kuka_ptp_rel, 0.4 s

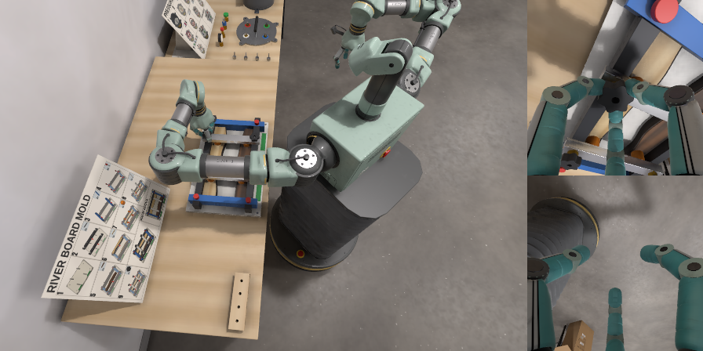R joints 121 76 -110 132 -115 113 -56, 334 -354 170, 0 0 -100, -29 -96 0, 64, tips 0 -40 147, 35 20 147, -35 20 146. L joints 95 54 -99 106 -120 103 -57, 477 298 96, 0 0 -100, 24 -97 0, 23, tips 0 20 145, 17 -9 145, -17 -9 145. Torso joints 374. Base. Camera -154 519 1002, 34 -27 -90, -65 -76 -1

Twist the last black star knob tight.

R: GRIP(63.9)
L: PTP_REL {A1 2.16, A2 -0.10, A3 -3.12, A4 0.20, A5 1.90, A6 -2.70, A7 -26.23}
L: GRIP(7.9)
L: SET_thumb({thumb_x 0.0, thumb_y -1.9, thumb_z -2.0})
L: SET_index({index_x -2.1, index_y 1.0, index_z -4.0})
L: SET_middle({middle_x 2.9, middle_y 1.0, middle_z -4.0})
